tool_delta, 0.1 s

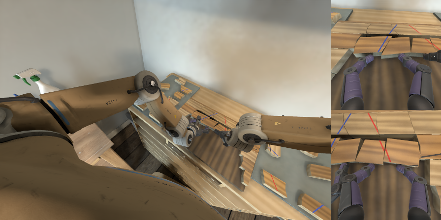R 321 568 263, 26 86 43, 76 9 -64, 51, tips 0 -35 146, 0 33 147. L 212 569 351, 59 52 62, 76 -9 -65, 58, tips 0 38 146, 0 -37 147. Base. Camera 605, 0 78 63, 100 0 0

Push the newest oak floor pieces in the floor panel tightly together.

R507501505501500500504t500500500i500503501 L503501507500500500499t500499500i500500500 B500500500
